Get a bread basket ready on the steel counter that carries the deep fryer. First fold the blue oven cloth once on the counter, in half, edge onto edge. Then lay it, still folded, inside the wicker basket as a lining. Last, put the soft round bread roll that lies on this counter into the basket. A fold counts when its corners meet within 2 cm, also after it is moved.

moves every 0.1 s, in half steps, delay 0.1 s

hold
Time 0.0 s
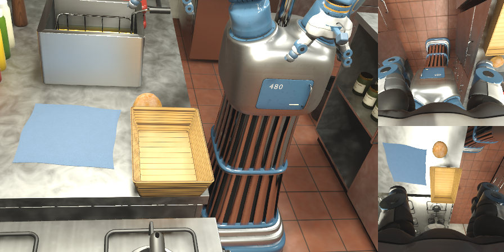C539 R496610504500600500599500512115t500428616i515570617m485570617e529541573 L597623482500600500401500487115t500572616i515429617m485429617e632549548

Rt500498499i500502499m500502499
Rt500493496i500508496m500508496
Rt500486490i500515491m500515491
Rt500483486i500518487m500518487
Rt500485487i500514488m500514488
hold
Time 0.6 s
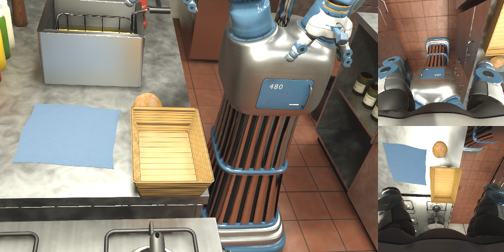C539 R496610504500600500599500512115t500415607i515584609m485584609e529541573 L597623482500600500401500487115t500572616i515429617m485429617e632549548

hold
Rt500498498
Rt500500501i500503497m500503497
R496506500500510500500t500506506i500497502m500497502
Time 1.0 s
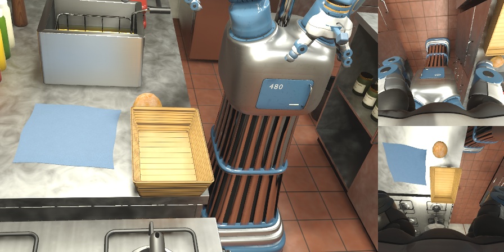C539 R496610504500600500599500512115t500409600i515588606m485588606e529541573 L597622482500600500401500487115t500572616i515429617m485429617e632549548

R488516501500524500500t500511510i500492506m500492506
R478532501500544500500t500502502i500501499m500501499
R469548501500564500500t500506505i500498501m500498501
R461558499500578500500i500503497m500503497
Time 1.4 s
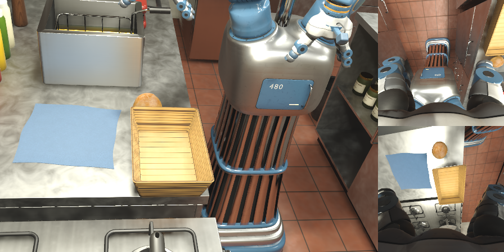C539 R492617504500600500598500480115t500415606i515583610m485583610e527542570 L597623482500600500401500487115t500572616i515429617m485429617e632549548

R458562500500586500500t500505504i500497502m500497502
R458562500500588500500t500504503i500505496m500505496
R458562500499588502500t500515509i500491505m500491505
R458562500499588502500t500501500i500500499m500500499
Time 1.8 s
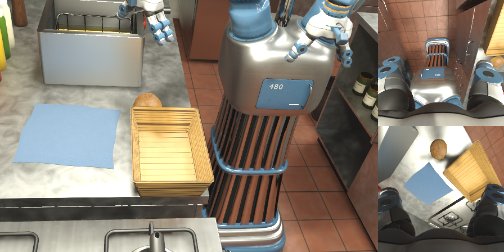C539 R483631504500600500565500424115t500421611i515582611m485582611e524545562 L597623482500600500401500487115t500572616i515429617m485429617e632549548

R458562500500588500500t500499499i500498501m500498501
R458562500500588500500
R458562500499588502500
R458562500499588502500t500498499
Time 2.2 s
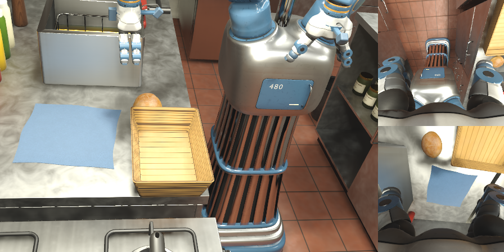C539 R473645504500600500504500400115t500421610i515579612m485579612e519551552 L597623482500600500401500487115t500572616i515429617m485429617e632549548

R458562500498588499500
R458562500498588499500
R458564500499588502500
R460564501499588502500
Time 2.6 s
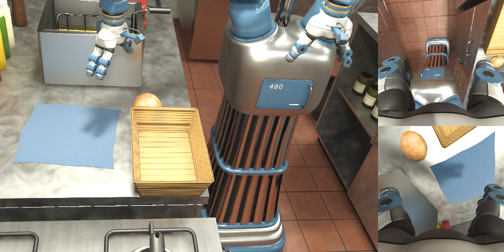C539 R464659504500600500441500419115t500419610i515580612m485580612e514560543 L597623482500600500401500487115t500572616i515429617m485429617e632549548

R460562501500588500500
R460560501500584500500
R461558499499582502500
R470548499499568502500
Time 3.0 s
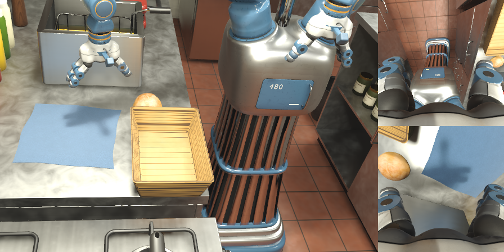C539 R455672504500600500404500472115t500419610i515580612m485580612e509571534 L597623482500600500401500487115t500572616i515429617m485429617e632549548

R478534501500548500500
R486518502500528500500
hold
hold
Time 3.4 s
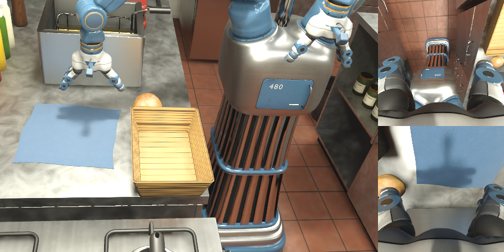C539 R452677504500600500400500496115t500419610i515580612m485580612e507576531 L597623482500600500401500487115t500572616i515429617m485429617e632549548

hold
hold
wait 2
R502498501
hold
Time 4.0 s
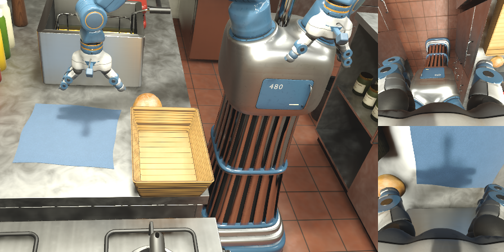C539 R452677504500600500400500495115t500419610i515580612m485580612e508576531 L597623482500600500401500487115t500572616i515429617m485429617e632549548

hold
R500504500
R494518499
R488538501
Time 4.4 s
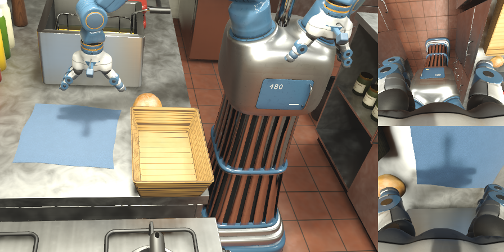C539 R452679504500600500400500495115t500419610i515580612m485580612e507577530 L597623482500600500401500487115t500572616i515429617m485429617e632549548

R479562503
R473580505
R479576503500502500500
R486562502
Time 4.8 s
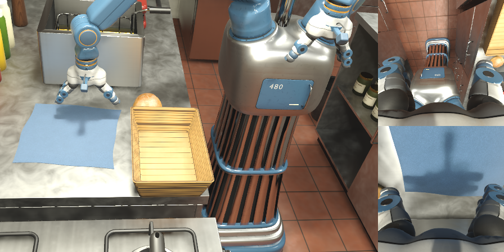C539 R447694504500600501400500496115t500419610i515580612m485580612e501590528 L597623482500600500401500487115t500572616i515429617m485429617e632549548

R493548501
R499538502
R499528502
R500520500
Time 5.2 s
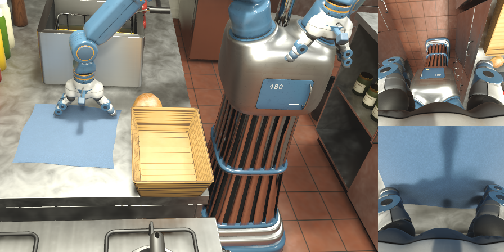C539 R446703505500600500400500496115t500419610i515580612m485580612e499597527 L597623482500600500401500487115t500572616i515429617m485429617e632549548

hold
R502510501m500499500
hold
R502510501500500500500t500501501i500499500
Rm500498501
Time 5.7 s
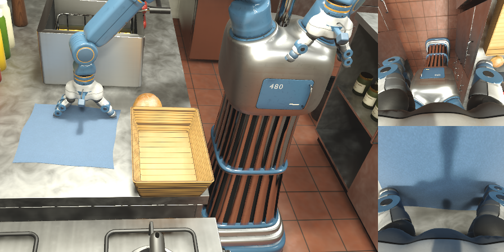C539 R446703505499600500400499496115t500418609i515580612m485580611e499597527 L597623482500600500401500487115t500572616i515429617m485429617e632549548

Rt500502501
Rt500501501i500499501m500499501
R504506500t500503502i500497502m500498502
R502504501t500506504i500494504m500495503
R489504504500494500500t500507505i500493504m500494504
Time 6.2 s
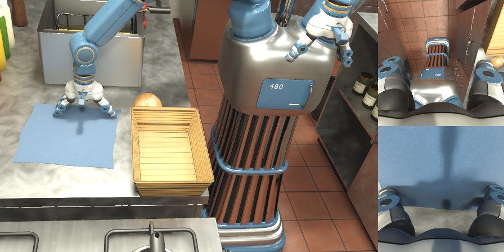C539 R446703505499600500400499496115t500419609i515580612m485580611e499597527 L597623482500600500401500487115t500572616i515429617m485429617e632549548

R479504508500490500500t500506504
R469506510500488500500
R462510511500486500500t500506504i500494503m500494503
R461510513501484498500t500505503i500496502m500496502
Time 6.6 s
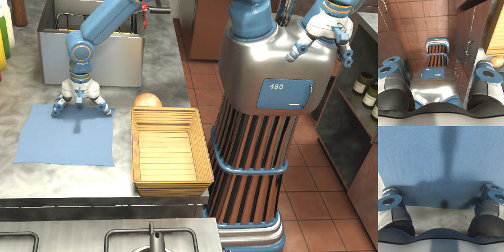C539 R441702506499600499401499489115t500422612i515575615m485576614e496600530 L597623482500600500401500487115t500572616i515429617m485429617e632549548

R463510514501484498500
R466512511501484498500
R471512511501488498500t500504502i500497502m500497502
R483512508
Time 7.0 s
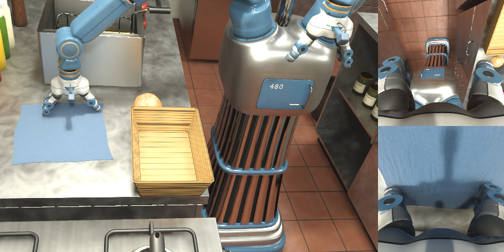C539 R433702507499600499403499477115t500423613i515573616m485574615e492605533 L597623482500600500401500487115t500572616i515429617m485429617e632549548

R494512504503498499500
hold
Ri500498501m500498501
R501514503t500504502i500497501m500497501
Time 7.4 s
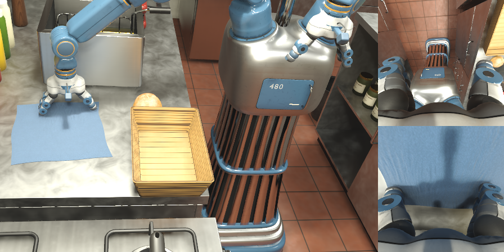C539 R432702508498600500403498476115t500424613i515572616m485573616e492606533 L597623482500600500401500487115t500572616i515429617m485429617e632549548

Rt500508505i500494503m500494503
Rt500513506i500490504m500490504
R501514503501500498500t500516507i500487505m500487505
hold
Rt500516506i500487503m500488504
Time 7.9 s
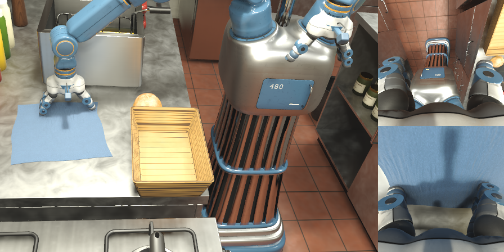C539 R431702508499600500403498476115t500429616i515568618m485569618e492606533 L597622482500600500401500487115t500572616i515429617m485429617e632549548

Rm500490503
hold
hold
Rt500507502i500496500m500495501
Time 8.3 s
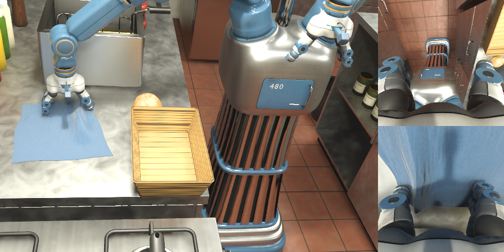C539 R431701508499600500403499476104t500435619i515561620m485563620e492606533 L597622482500600500401500487115t500572616i515429617m485429617e632549548

Rt500506502m500496501
R504516502t500505501i500498500m500497500
R505498503t500501500i500503500m500501500
R505478503t500494498i500508499m500506499
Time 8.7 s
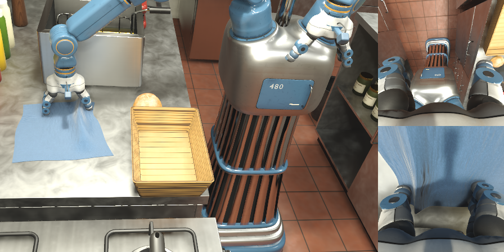C539 R432701508500600500403500476101t500437619i515560620m485562620e492605533 L597623482500600500401500487115t500572616i515429617m485429617e632549548

R508456502t500490496i500511497m500509497
R513448501499490502500t500492497i500508498m500507498
R513466501497466501500
R511488501497444501500
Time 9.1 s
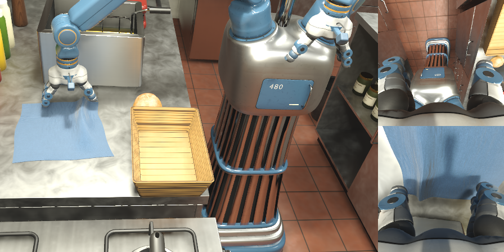C539 R434692508499600499406498465115t500429616i515570617m485570618e494595534 L597622482500600500401500487115t500572616i515429617m485429617e632549548

R508498502497428501500
R511496501497420501500
R513498501496418503500
R515498500496418503500
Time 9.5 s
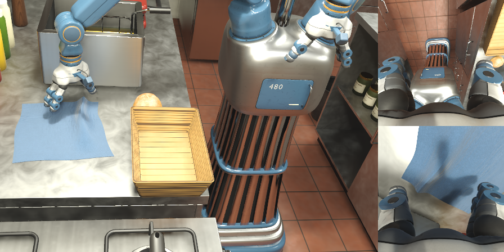C539 R437692508499600496441496419115t500428616i515571617m485571618e493591538 L597623482500600500401500487115t500572616i515429617m485429617e632549548

R514500502497418501500
R515502500497420501500
R515502500497424501500
R513500501497432501500
